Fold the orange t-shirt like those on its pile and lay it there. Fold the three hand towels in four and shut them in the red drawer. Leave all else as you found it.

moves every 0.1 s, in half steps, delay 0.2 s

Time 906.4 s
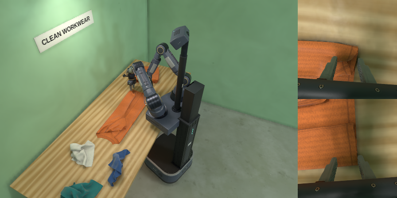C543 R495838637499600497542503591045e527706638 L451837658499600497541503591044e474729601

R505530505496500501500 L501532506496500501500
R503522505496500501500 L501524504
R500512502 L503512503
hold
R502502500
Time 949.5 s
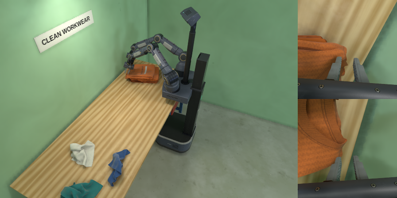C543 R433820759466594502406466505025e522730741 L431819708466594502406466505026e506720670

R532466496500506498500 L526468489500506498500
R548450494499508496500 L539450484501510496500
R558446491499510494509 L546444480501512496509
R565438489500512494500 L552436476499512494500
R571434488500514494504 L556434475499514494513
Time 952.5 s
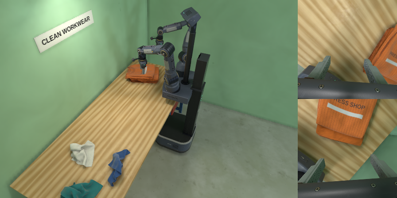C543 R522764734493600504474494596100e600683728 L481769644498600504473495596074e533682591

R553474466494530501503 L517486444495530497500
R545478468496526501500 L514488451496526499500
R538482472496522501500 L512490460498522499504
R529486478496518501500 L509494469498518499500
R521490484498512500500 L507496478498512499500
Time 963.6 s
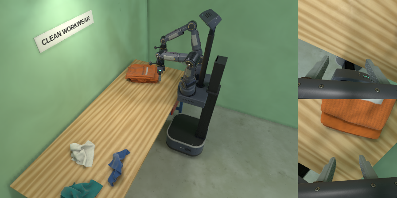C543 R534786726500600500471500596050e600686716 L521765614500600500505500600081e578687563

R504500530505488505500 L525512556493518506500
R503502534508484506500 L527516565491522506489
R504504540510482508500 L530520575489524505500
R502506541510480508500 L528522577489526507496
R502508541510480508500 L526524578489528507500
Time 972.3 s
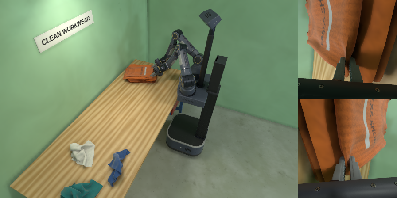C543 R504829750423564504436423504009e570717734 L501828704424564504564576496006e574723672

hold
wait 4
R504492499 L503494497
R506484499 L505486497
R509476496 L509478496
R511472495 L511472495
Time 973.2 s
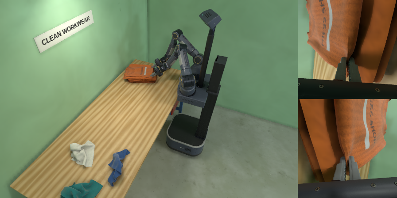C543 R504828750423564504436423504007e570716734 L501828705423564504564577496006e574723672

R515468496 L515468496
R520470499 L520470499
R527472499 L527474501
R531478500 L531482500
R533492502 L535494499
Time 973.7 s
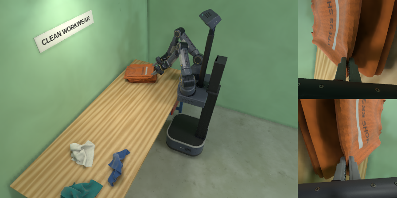C543 R507822750424564504436423504006e575710733 L504821704424565504565576496005e575717669

R533506502 L533506502
R527518501 L527518501
R519524501 L518524499
R512528499 L512526497
R508526498 L508524498
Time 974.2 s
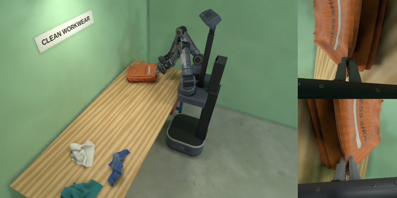C543 R515821751423564504436423504006e579708735 L512821705424565504564576496005e580716669

R505520497 L506520499
R503514497 L503516497
L501508498
R501502498
hold
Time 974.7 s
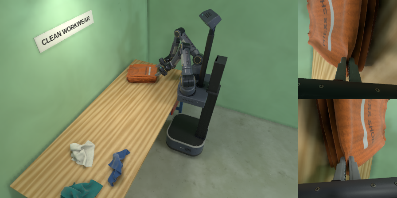C543 R517827751423564504436423504006e575713737 L514827705424564504564576496005e581721671

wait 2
R500498498500500500510 L499498496500500500515
R500494498500500500522 L499496496500500500523
R497490497 L495492497
R493488498502500500534 L493490498502500500528
R491488498 L492486500
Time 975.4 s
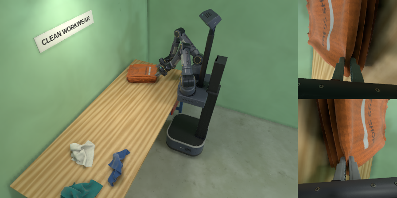C543 R516827751423564504436423504008e575713737 L514827705424564504564576496019e582721672

R491488498500500500516 L492486500500500500505
R493490498 L494488500
R498492499
R506496499 L507498496
R515498496 L515500496
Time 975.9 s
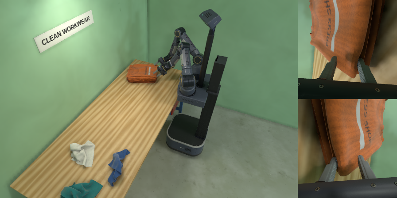C543 R514825751423564504436423504045e576711736 L512824706424565504565576496045e580719670

R528500495 L526500497
R536498495 L534498495
R543496497 L542496493
R547492496 L548494494
R548488496 L550490495
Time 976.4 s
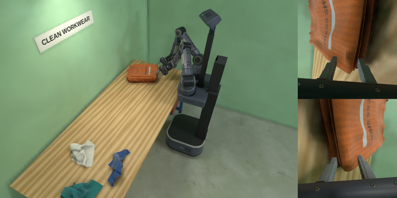C543 R520825751423564504436423504045e578711737 L517824705424565504564576496045e583719670

R546482494 L548482496500498500500
R536476495499504496500 L537476492501496496500
R525470494498510492500 L526472487500492494500
R519462495499516488500 L524466481501488489500
R524454496498520484500 L529460478500486485500
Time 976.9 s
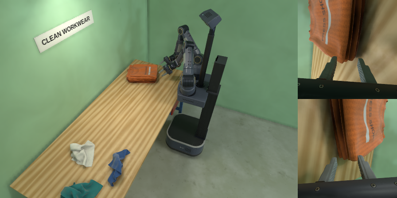C543 R531821750424565505435424505045e584706737 L528821704425566503566575497045e588715667

R527448493496522483500 L533454475502484483500
R529448491496524483500 L532452471501482481500
R527446493496526483500 L528452472501482481500
R525448494496526483505 L522454472501482481504
R523450494494526483500 L514458476504482483500
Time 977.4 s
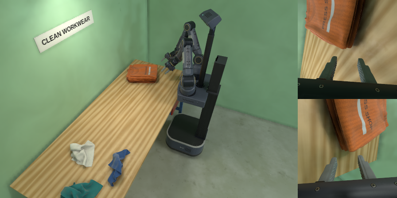C543 R537809749436575516427434521045e597692727 L536810699435576494575565508045e583703658

R520454491492526485508 L505462478504482484500
R516456492487526491500 L499468480507484486500
R514456490486528495507 L495468479509484487503
R512456491485528498500 L492468475512484489500
R511456485483526498505 L491466471512484491503
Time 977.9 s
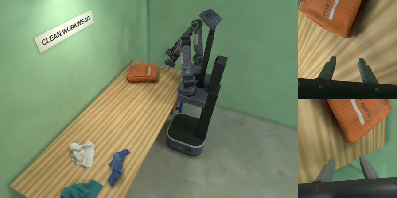C543 R542797748450584523428446543059e611684716 L538800693447584489581554522052e575695647

R510458483483526496500 L490468468512486491500
R508458483484526496506 L489470466512486489503
R506458482485526498500 L486470462512484489500
R508460482485528498506 L483470459512484489503
R507460480484528496500 L482470455512486489500
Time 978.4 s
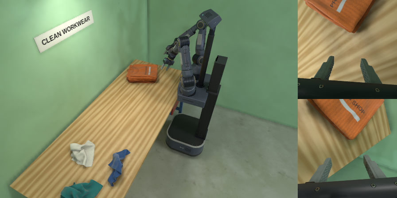C543 R545786744458588521439455566070e623681712 L535792686457590492582542538058e570688634

R507462478483526496505 L481472451512486489503
R504462476483526498500 L480472447512484491500
R504464476483526498506 L478474448510484491504
R502464475485526498500 L477474444510484489500
R499466473484526496506 L474476440510484489503
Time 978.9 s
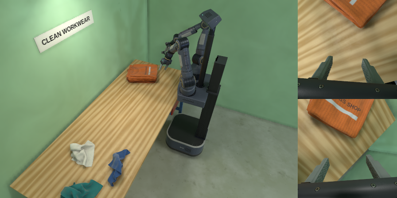C543 R546777739465592517457468584087e632682714 L530785674467594496579530553068e565683617

R499468471483528496500 L471478437512484489500
R499468471483526496505 L471480435512486489500
R499470471485526498500 L470482433512486489500
R497470472485526498506 L468482430512484489506
R494474470483526498500 L465484428510484491500
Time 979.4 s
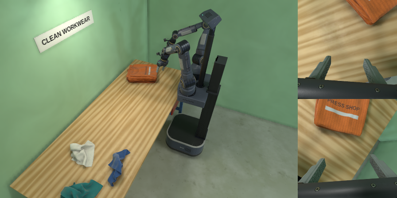C543 R546769733471595511478482596098e634683715 L523780659476597502574517565071e563681599

R494476470483526496504 L465486428510484491500
R495480472485524498500 L466490432510486491500
R496484476489520499500 L471492443508490492503
R497488482491516498500 L478494456505492495500
R499490488493510498500 L486496469503494495500
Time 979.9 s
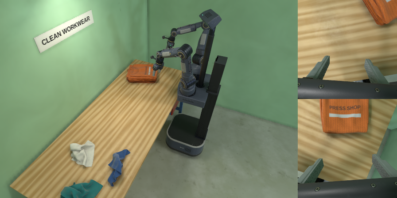C543 R544763726475597504500496600108e633682714 L514776642484598509565503576080e566682583

R500494494496504499500 L494498483
R501498498498502500500 L499498494502498500500
hold
hold
hold
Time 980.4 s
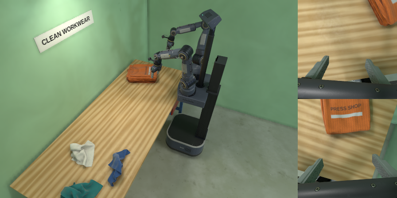C543 R543761724476597501507500600108e632682714 L511776636487599511563499578080e567682580

hold
L502498501
L504498501
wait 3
B499502500
B495506500
B490513500
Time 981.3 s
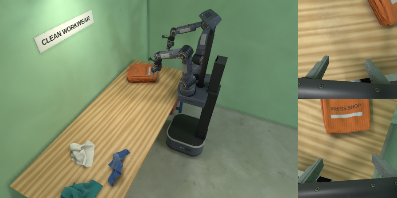C543 R543761724476597501507500600108e632682714 L511776637487599511563500578080e567682580

B485521500
R502496493 B480528500
B475535500
B471540500
B467546500
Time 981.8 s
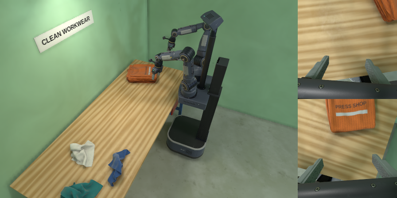C543 R545761715476597501507500600108e635682704 L513776627487599511563500578080e569682570

B464550501
B461554501
B459558500
B458559500
B457561500
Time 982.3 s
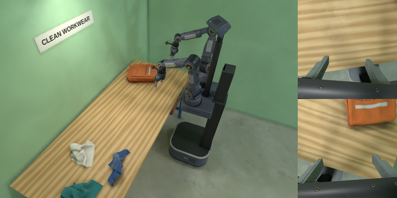C543 R551761686476597501507500600108e640682675 L519776598487599511562500578080e575682541

B455562501
B457559500
B457559500
B460556500
B463552501
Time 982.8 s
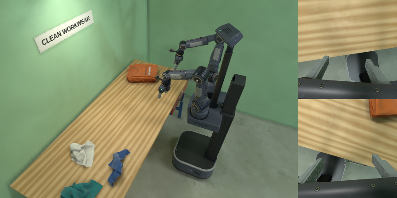C543 R559761648476597501506500600108e648682639 L527776561487599511562499578080e583682504

B466547501
L501500504 B469543500
B473538500
B478531500
B483524500
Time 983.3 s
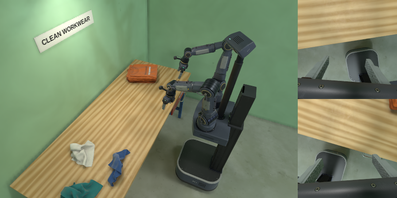C543 R566761617476597502506500600108e654682607 L533776529487598511562499578080e590682473

B487517500
B493510500
hold
hold
hold
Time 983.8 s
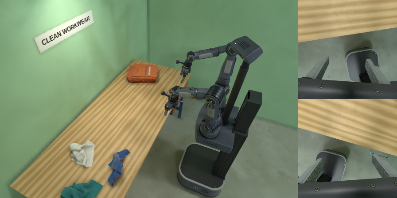C543 R569761603476597502506500600108e657682593 L537776515487598511562499578080e593682459

hold
hold
hold
hold
R509506510498506500500
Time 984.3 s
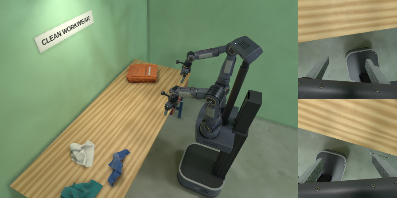C543 R568761603476597501506500600108e657682593 L536776516487599511562500578080e593682459

R516516521494512501496
R523526531492518502500
R526530537492522500491
R529536542490524501500
R530540546488526501491
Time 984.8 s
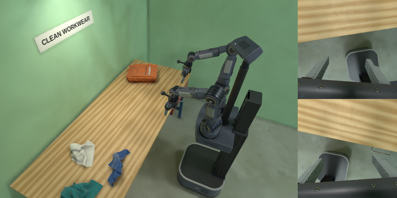C543 R571765608475597500516504599108e659683594 L536776516487599511562500578080e593682459

R532542545488528503500
R534542543488528503496
R531542542488528501500
R531544542490526501495
R531546542490528501500
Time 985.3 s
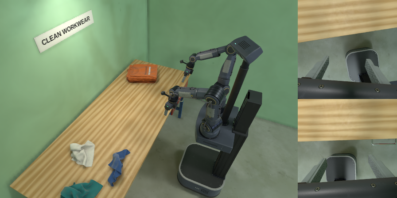C543 R579776619473596495538515591091e659683595 L536776516487599511562500578080e593682459

R533546539488528503496
R532546537488528503500
R529546534488528501495
R529546532488528501500
R528544530490528501496
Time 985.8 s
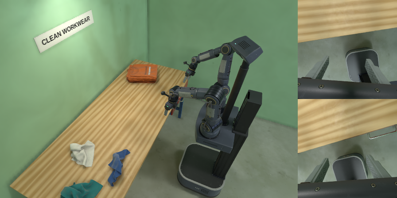C543 R586788630471595492559525577077e650682594 L536776516487598511562500578080e593682459

R530544529490528501500
R530546527488528503496
R527546526489526505500
R527548524490526509500
R524546523493524512500
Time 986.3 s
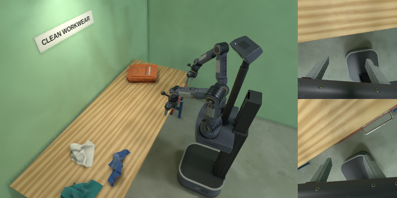C543 R593800638467594490575533557069e639685599 L536776516487598511562500578080e593682459

R526544522494522516496
R528542522494522518500
R530542521495522520497e495532553
R530542519495522520500
R531544517495522520500
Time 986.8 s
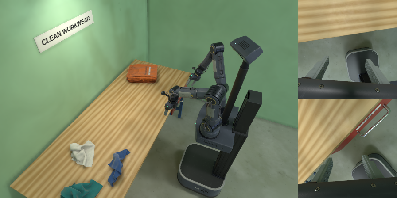C543 R600812644454588491580546538062e635691611 L536776516487598511562500578080e593682459

R531544517495524520500
R531544515495524520496
R528544513495522520500
R528548513495522520497
R526548514495522520500
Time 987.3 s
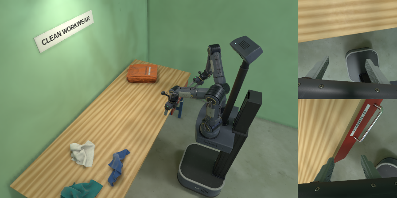C543 R607824648438578498577561519058e635702626 L536776516487598511562500578080e593682459

R526550514494522518500
R524552512492522518500
R520552513495522520496
R516556513495524520500
R512558514495524520496
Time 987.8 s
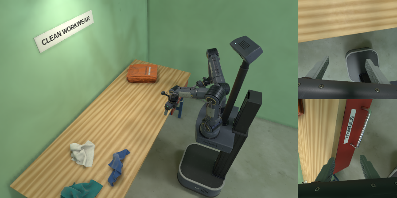C543 R613837652426567507567574501051e639720641 L536776516487599511562500578080e593682459

R507560513497522519500
R502562514501522518497
R490570519505522519500
R483572521505520519497e513610517
R478570520504518517500e509602510
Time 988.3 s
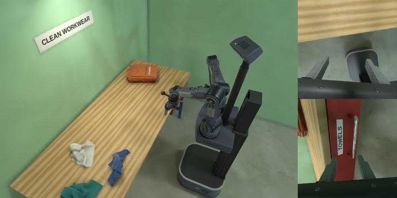C543 R615853657418553522552585487044e646743652 L536776516487599511562500578080e593682459

R480562518505516513500
R483548513504514509500
R488532509504510507500
R495518503
R498506500500502500503
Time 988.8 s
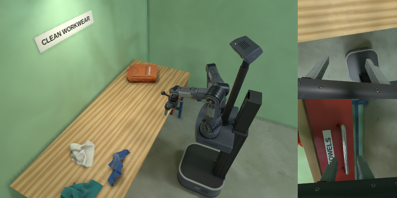C543 R610869662416542535538591484041e649767654 L536776516487599511562500578080e593683459

hold
R500496498500500500500
hold
R501498498500500500503
R501498498500500500496
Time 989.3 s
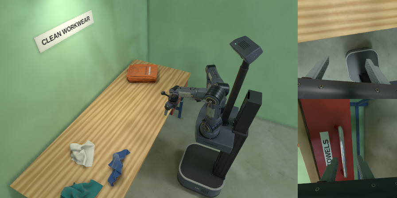C543 R609871662416541537537591484044e649770654 L536776516487599511562500578080e593683459

hold
hold
R493500504
R484504510
R471508518
R464510522
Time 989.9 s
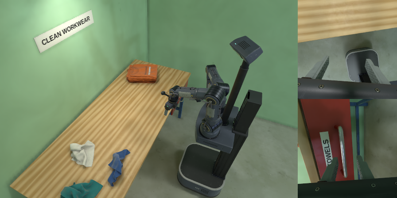C543 R609871662416541537537591484040e649770654 L536776516487599511562500578080e593683459

R458510521
R457510519
R457512519
R459510517
R468506510
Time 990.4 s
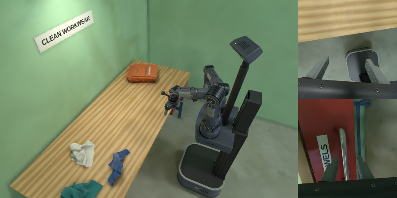C543 R599874668416541537537591484040e644772654 L536776516487599511562500578080e593683459

R479504507
hold
hold
R500498498
R500498500500500500460
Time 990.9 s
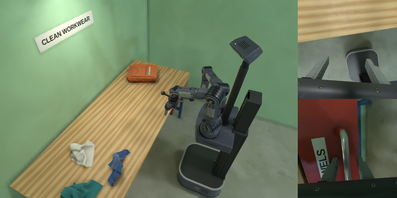C543 R592876671416541537537591484040e641774653 L536776516487599511562500578080e593683459

hold
hold
R501498498
hold
hold
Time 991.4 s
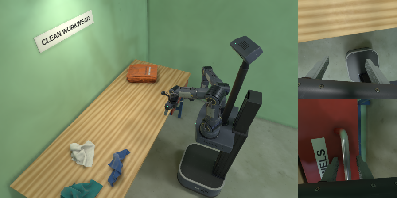C543 R592876671416541537537591484032e640774653 L536776516487599511562500578080e593683459

hold
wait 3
R511498493
R522498488
R535500483
R541500481
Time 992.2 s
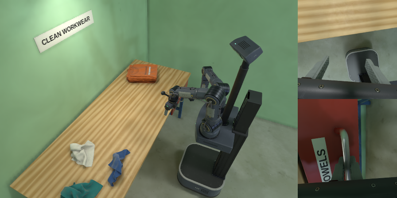C543 R592876671416541537537591484012e641774653 L536776516487599511562500578080e593683459

R546500478
R550500477
R552500478
R552500478
R552500478
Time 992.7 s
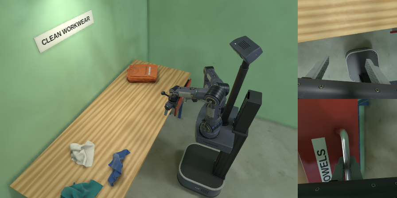C543 R602876666416541537537591484012e646775654 L536776516487599511562500578080e593683459

R552500478
R554500478e522508498
R555500480
R553502480
R555502480
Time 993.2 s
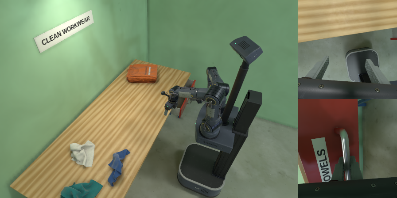C543 R614876661416540537537591484012e653776653 L536776516487599511562500578080e593683459

R555502480
R553502480
R553500480
R553500482
R549500483
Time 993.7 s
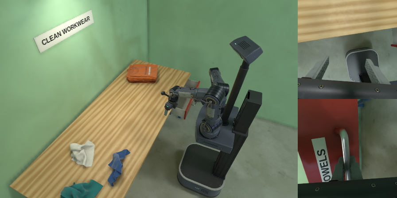C543 R626876655416540537537592484012e660778652 L536776516487599511562500578080e593683459

R542500487
R533500493
R526500495
hold
R511500503
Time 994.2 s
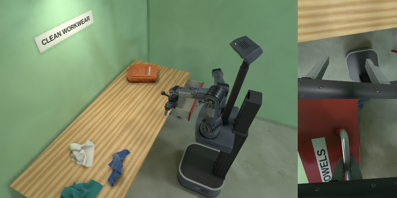C543 R636876651416540536537592484012e666780651 L536776516487599511562500578080e593683459

hold
hold
R515500502501500498507
R522500498
R531500492e509508496
R537500491
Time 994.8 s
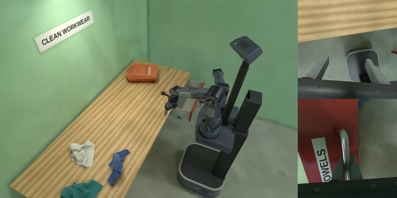C543 R638876650416540536537591484012e667780651 L536776516487599511562500578080e593683459

R540500488
R542498485
R542498485
R541498483
R543498483
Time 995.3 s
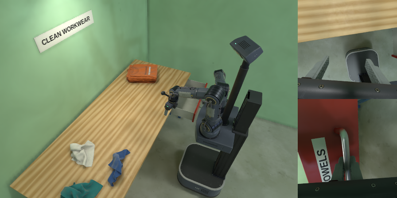C543 R646876646416541536537591484012e671782650 L536776516487599511562500578080e592682459

R543498481
R541498481
R540498479
R540498479
R540498479e520512489
